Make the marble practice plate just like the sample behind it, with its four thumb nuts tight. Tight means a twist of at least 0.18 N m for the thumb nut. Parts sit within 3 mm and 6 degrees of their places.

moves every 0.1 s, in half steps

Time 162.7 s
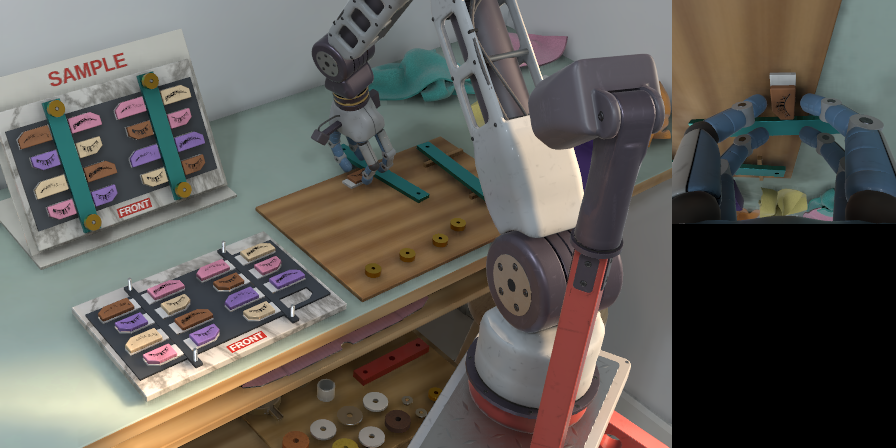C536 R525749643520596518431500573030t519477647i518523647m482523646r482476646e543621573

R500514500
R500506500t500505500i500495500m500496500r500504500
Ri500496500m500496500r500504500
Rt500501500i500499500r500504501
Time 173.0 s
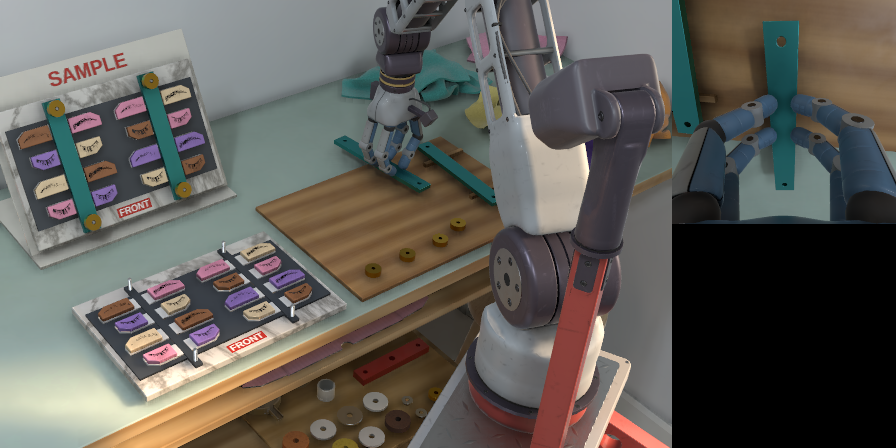C536 R536746643501600500428500431012t519487645i518514645m482514645r482484645e556619577

R502490502t500498501i500501500m500501500r500500499
R508482506500502502500t500498501m500503501r500499500
R526482507500504502500t500496501i500504502m500504502r500497502
R544486508500506500500
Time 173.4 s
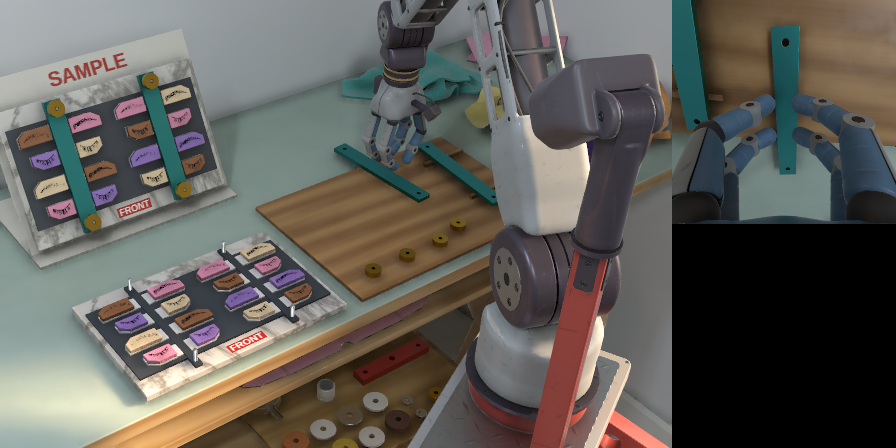C536 R538743644500600500427500432016t519484646i518516645m482516646r482483646e558618576

R490504498500498500500r500499501
R470508495
hold
hold
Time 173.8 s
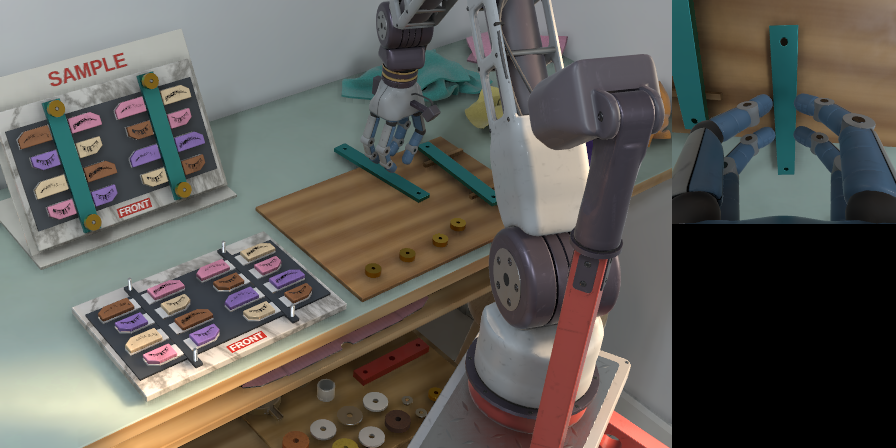C536 R537744644500600500428500431020t519482646i518518647m482518647r482482647e557618576

hold
R500488500500504500500t500498500i500503500m500503500r500497500
R506476500500506500500t500494500i500506500m500506500r500494500
R526466497500508500500t500493500i500508500m500508500r500492500
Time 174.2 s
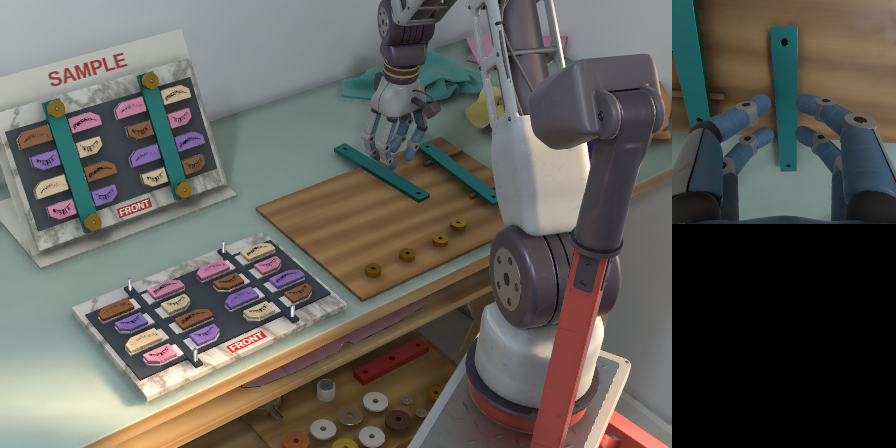C536 R537741644500600500426500432025t519479646i518520647m482520647r482480647e558617575

R550468496500510500500
R578474495500512500500
R598486496500512498500
R608502496500512498500
